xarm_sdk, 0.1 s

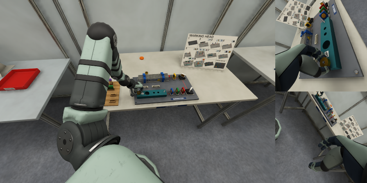R 322 -484 183, 0 0 -100, 57 82 0, 51, tips 12 8 104, 20 71 105, 5 71 105, -8 34 56. L 467 340 58, 0 0 -100, -97 25 0, 20, tips 12 -21 104, 20 -55 105, 5 -53 105, -9 -36 47. Base. Head 40 52. Camera 111 49 653, 47 40 -78, 64 -76 0
right.set_servo_cartesian([321.7, -483.8, 182.9, 179.9, 0.1, 144.9])
right.set_gripper_position(534)
right.move_thumb(12.3, 7.6, 104.4)
right.move_index(20.1, 70.8, 105.3)
right.move_middle(5.0, 70.9, 105.3)
right.move_ring(-8.2, 33.9, 55.6)
left.set_servo_cartesian([467.4, 340.5, 57.9, 179.9, 0.0, -104.6])
left.set_gripper_position(213)
left.move_thumb(12.5, -21.2, 104.3)
left.move_index(20.4, -54.8, 105.3)
left.move_middle(4.6, -53.3, 105.1)
left.move_ring(-9.0, -35.9, 47.1)
base.move(0.0, 0.0, 0.0)
head.move(40.1, 51.6)

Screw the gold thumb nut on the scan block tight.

right.set_servo_cartesian([322.0, -483.8, 182.8, 179.9, 0.2, 144.9])
right.set_gripper_position(539)
right.move_thumb(12.4, 6.8, 104.5)
right.move_index(20.2, 70.9, 105.3)
right.move_middle(5.0, 71.1, 105.3)
right.move_ring(-8.2, 33.8, 55.7)
left.set_servo_cartesian([467.5, 339.0, 57.3, 180.1, -0.2, -133.0])
left.set_gripper_position(57)
left.move_thumb(15.1, -44.2, 96.5)
left.move_index(18.6, -41.4, 100.6)
left.move_middle(4.5, -42.8, 100.5)
left.move_ring(-8.6, -35.5, 47.3)
base.move(0.1, 0.0, 0.0)
